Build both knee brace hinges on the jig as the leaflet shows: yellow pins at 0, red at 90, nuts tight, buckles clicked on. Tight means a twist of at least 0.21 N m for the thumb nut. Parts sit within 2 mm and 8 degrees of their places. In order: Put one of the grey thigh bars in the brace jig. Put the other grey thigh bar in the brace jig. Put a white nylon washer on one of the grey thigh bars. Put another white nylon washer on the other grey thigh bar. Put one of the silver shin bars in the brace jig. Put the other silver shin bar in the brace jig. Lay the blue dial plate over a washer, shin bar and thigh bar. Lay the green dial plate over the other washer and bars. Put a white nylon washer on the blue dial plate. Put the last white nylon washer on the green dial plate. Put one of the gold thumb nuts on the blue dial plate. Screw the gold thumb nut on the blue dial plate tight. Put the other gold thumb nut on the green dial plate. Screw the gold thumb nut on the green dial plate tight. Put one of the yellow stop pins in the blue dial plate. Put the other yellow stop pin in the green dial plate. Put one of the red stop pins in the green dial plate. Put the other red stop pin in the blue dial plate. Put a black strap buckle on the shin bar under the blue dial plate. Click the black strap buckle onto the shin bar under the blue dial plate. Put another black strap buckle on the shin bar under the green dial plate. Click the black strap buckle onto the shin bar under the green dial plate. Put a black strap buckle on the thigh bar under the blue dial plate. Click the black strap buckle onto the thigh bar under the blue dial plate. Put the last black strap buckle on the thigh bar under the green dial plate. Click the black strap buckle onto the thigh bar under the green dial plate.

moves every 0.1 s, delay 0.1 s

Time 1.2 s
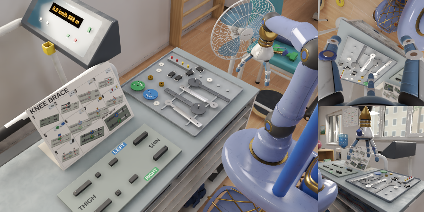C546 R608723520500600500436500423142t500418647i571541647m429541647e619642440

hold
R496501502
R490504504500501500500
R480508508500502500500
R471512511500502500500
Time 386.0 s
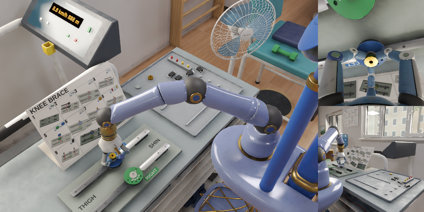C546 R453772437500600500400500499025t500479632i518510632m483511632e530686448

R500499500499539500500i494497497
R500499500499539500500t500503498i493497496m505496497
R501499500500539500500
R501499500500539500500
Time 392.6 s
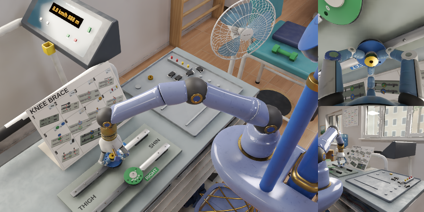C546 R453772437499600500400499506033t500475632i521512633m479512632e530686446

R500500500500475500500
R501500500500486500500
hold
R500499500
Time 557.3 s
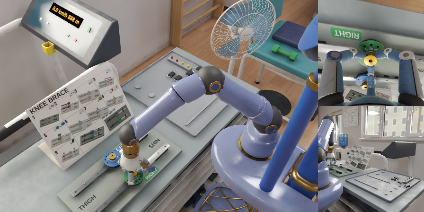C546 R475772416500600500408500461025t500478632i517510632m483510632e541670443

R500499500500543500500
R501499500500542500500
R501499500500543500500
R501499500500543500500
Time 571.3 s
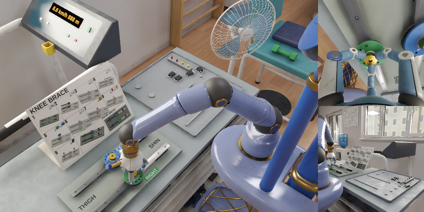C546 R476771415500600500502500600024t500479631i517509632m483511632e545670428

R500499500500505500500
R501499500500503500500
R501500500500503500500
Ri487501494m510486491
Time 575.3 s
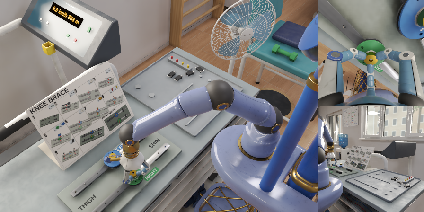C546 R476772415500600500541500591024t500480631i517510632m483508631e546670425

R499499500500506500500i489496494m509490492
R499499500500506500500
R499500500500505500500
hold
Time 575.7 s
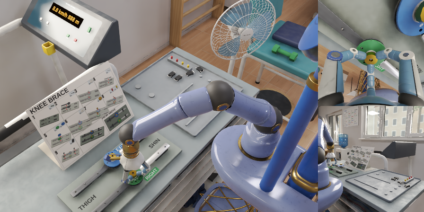C546 R476771415501600500547500588024t500480631i518510632m483509631e546670424

R499500500500503500500
hold
R500500500500499500500
hold
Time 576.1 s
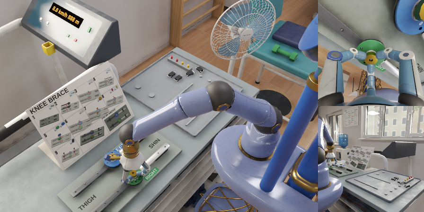C546 R476771415501600500549500587024t500480631i518510632m483509631e546670424

hold
Ri488497493m509490493
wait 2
R500500500500503500500
R500500500500505500500
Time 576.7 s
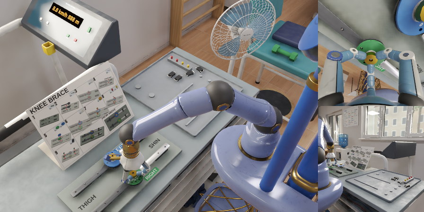C546 R476771415501600500548500588024t500480631i518510632m483509631e546670424

R499500500500505500500
R499500500500504500500
R500500500500500500500
hold
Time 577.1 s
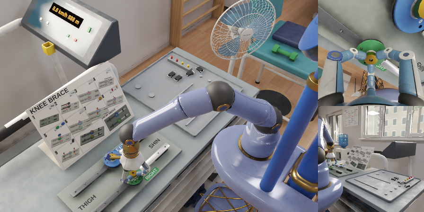C546 R476771415500600500552500585024t500480631i518510632m484510631e546670424

hold
hold
hold
R500500500500503500500
R500500500500505500500
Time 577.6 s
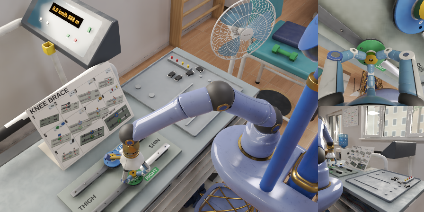C546 R476771415500600499551500586024t500480631i518510632m484509631e546670424

R500500500500506500500i486497493m508490494
R500500500500506500500
R500500500500505500500
hold
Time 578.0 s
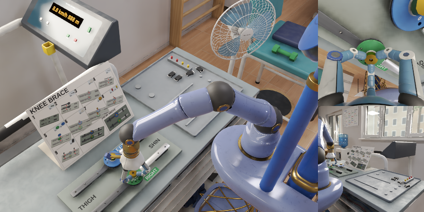C546 R476771415500600499557500582024t500480631i519509632m484510632e546670424

R500500500500503500500
R500500500500503500500
R500500500500503500500
R500500500500503500500
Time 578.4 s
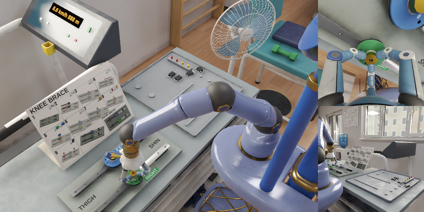C546 R476771415500600499559500580024t500480631i519509632m484510632e546670423

R500500500500503500500
R500500500500503500500t500508495i485499492
hold
R500500500500503500500
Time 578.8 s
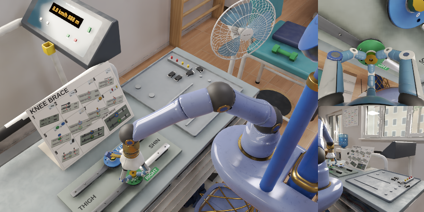C546 R476771415500600499562500579024t500480631i519509632m484510632e546670423

hold
R500500501500503500500
R500500501500503500500
R500500501500503500500
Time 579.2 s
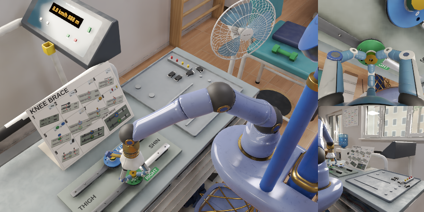C546 R476771415500600499564500577024t500479631i519509632m484510632e546670423

R500500501500503500500
R500500501500503500500
R500500501500503500500
R500500500500500500500i484500492
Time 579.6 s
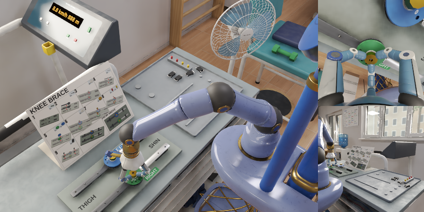C546 R476771415500600499566500576024t500479631i519509632m484510632e546671423

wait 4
Rt500507496i487497493m508492494
Rt500503498i493499497m503495497
Rt500499500i499500500m500500501
Ri501501500m499500500
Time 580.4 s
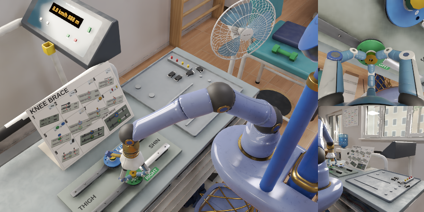C546 R476771415501600499565500576024t500479631i518509632m484510632e546671423

Rt500498500i501502500m498500500
Rt500498500i502502500m498500500
Rt500496500i503503500m496501500
Rt500494500i505504500m493503500
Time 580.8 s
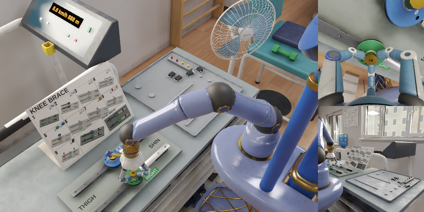C546 R476772415500600499565500576030t500477631i521511632m482512632e546671423

Rt500496501i504503500
hold
Rt500499501
hold
hold
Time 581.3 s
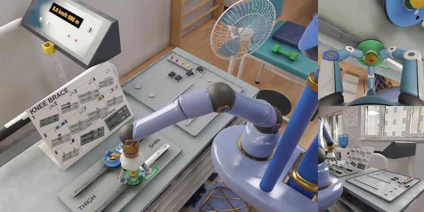C546 R476772415500600499565500576041t500471633i525514632m475515632e546671423

hold
R500499501501500500500
hold
hold
R500498500
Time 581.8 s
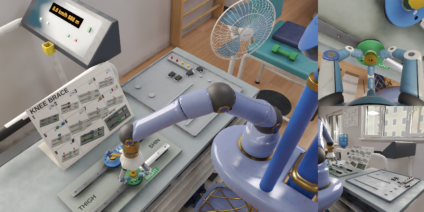C546 R476771415500600500565500576042t500471633i525514632m475515632e546671423

R500495500
R500492500
R501490501500499501500
R503488505500498500500
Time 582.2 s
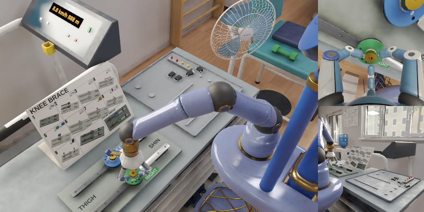C546 R476769415500600500565500576042t500471633i525514632m475515632e547670423

R505488511500496500500t500501500
R508491522500492500500i499500500m501499500
R512493532500488500500t500502500i498500500m502499500
R514493537500485500500t500502499i497499499m502499499
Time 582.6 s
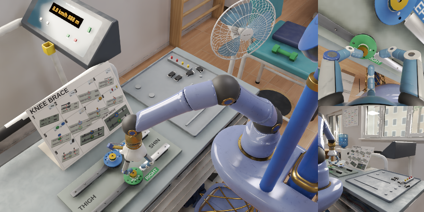C546 R479765422500600500558500582041t500472633i525514632m475514632e550666426

R516493540500484499500t500502500i498499500m501499500
R516494541501484499500t500501499i498499499m502499499
R516494541501484500500t500504499i495497498m505497498
R516495541500484500500t500499500i499500500m501500500
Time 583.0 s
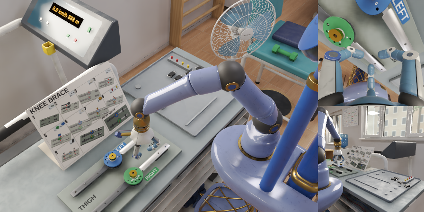C546 R485762440500600500537500593036t500474632i522513632m478513632e554659435

R516496542500484499500t500502499i496498499m503498499
R515496542500484499500t500500501i501500502m500500502
R514494541500484500500t500501500i499499500m501499500
R515494540501485500500t500504499i495497498m505497498
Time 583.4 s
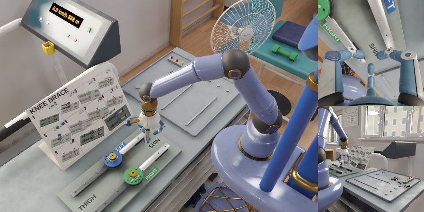C546 R492760458500600500513500599031t500476632i520511632m480512632e559655445

R515495537501486499500t500501500i499499500m501499500
R511496529500489499500t500503499i496498499m504498499
R507498519500493500500t500499501i503502502m497501502
R503499509
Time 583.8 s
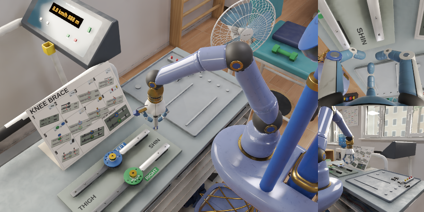C546 R498758473500600500494500600024t500478631i517510631m483510631e562652452

R501499503
Rm499501501
hold
B500499500
B500491500
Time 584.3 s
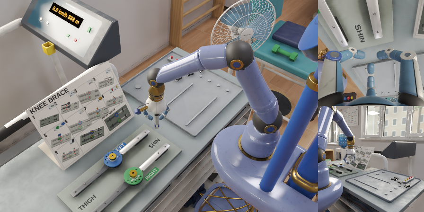C546 R498758474500600500492500600030t500477632i520512632m480511633e563652453

B499479500
B498469500
B498467500
B499473500
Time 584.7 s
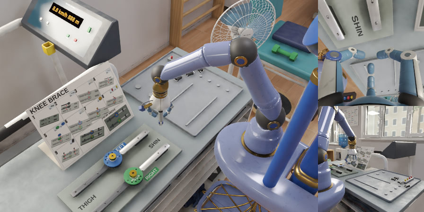C546 R504758480500600500493500600030t500477632i520512632m480511633e568652459

B499486500
hold
hold
hold
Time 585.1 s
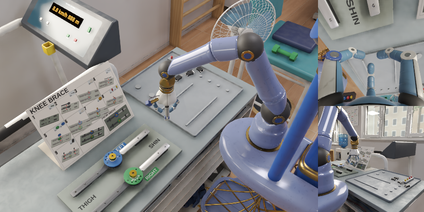C546 R509758485499600500493500600030t500477632i520512632m480511633e573652464

hold
hold
hold
hold
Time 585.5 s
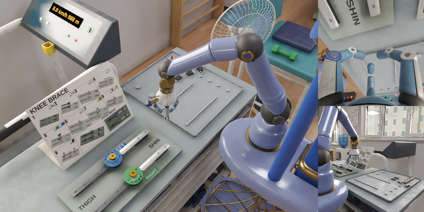C546 R509758485500600500493500600030t500477632i520512632m480511633e573652464

R503500507500498500500
R505501515500497500500t500501500i499499499m501499499
R508502524500495500500i500499500m501500500
R511502531500493500500
